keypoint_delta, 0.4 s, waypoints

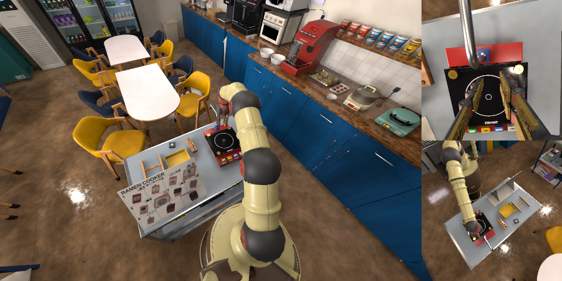R 88 836 789, 0 100 0, 93 0 36, 34. Base. Head -19 53. Camera 1013, 0 80 60, 100 0 0

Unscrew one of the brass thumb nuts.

R564544531488499502509499496 B500500500
